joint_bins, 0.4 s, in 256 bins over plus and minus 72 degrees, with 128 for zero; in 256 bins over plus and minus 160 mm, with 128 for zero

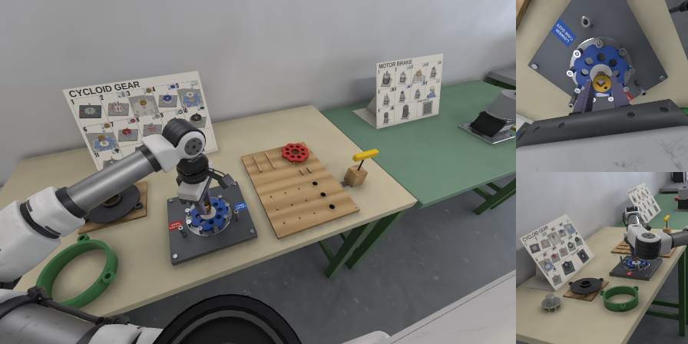R joints -64 94 81 129 82 95 54, 611 -3 62, 0 0 -100, -87 49 0, 30. Torso joints 605. Base. Camera 246 -27 535, 66 -24 -72, -34 -94 0

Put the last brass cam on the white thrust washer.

128 127 131 129 131 127 128 1 128 128 128 128
